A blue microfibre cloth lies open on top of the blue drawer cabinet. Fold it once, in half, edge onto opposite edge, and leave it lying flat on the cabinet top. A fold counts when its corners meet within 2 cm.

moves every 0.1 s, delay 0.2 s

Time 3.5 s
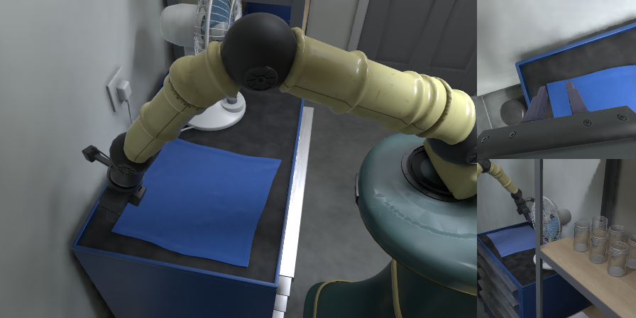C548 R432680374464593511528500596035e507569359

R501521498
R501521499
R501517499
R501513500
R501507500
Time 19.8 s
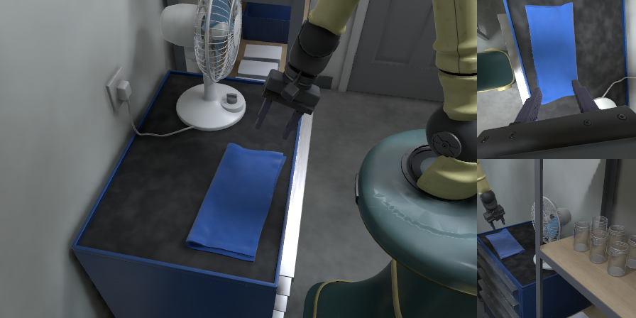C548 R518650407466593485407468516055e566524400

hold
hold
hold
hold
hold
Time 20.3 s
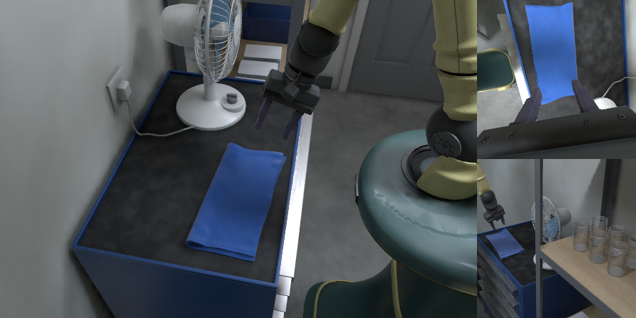C548 R518650407466593485407468516055e566524400

done
